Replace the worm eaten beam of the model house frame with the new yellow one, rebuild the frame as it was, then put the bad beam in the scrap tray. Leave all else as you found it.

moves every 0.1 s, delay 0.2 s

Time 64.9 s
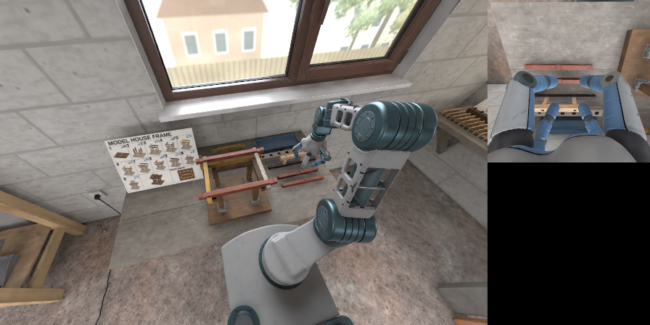C552 R571653373500600501415500552061t500460658i540500658m500540658r460500658e567553308 E486552

R461463499
R456472499
R451480500
R447489500
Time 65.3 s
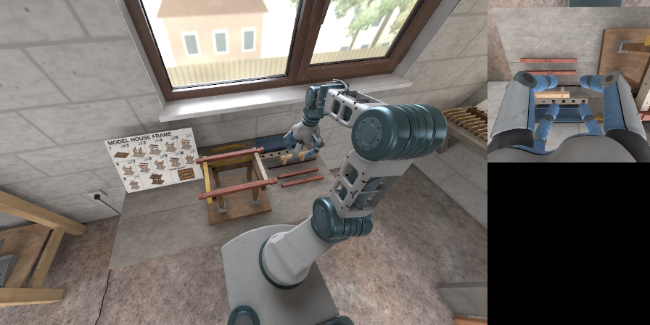C552 R556635373500600501415500553061t500460658i540500658m500540658r460500658e563551304 E486552

R446496499
R445500499
R445501499
R446501499
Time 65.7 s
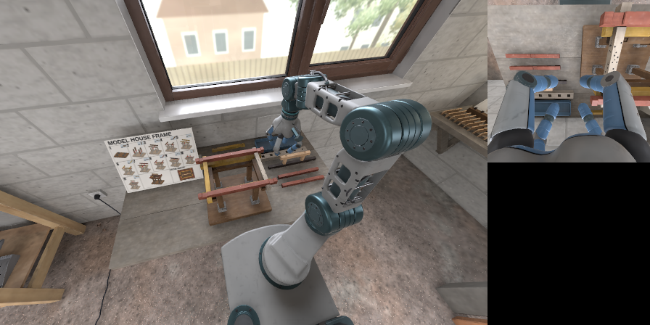C552 R534631373501600501415500553061t500460658i540500658m500540658r460500658e556551307 E486552

R447501500
R450500501
R454500501
R458500501
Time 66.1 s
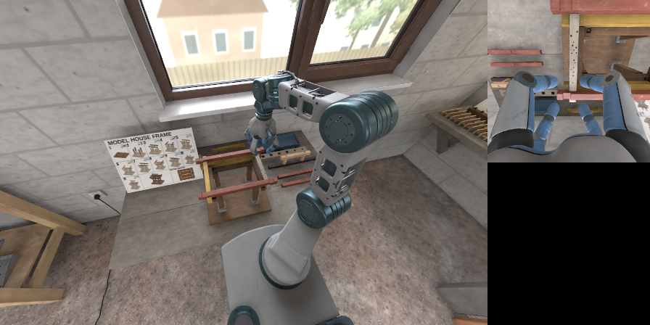C552 R511631373501600500415500552061t500460658i540500658m500540658r460500658e547551314 E486552

R461502500
R465503500
R468504500
R474509500
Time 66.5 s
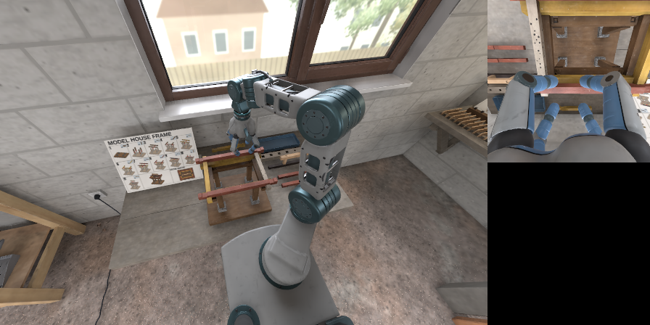C552 R493632373501600500415500552061t500460658i540500658m500540658r460500658e537553319 E486552

R480514499
R490517499e494506506
R498518499
R502516500
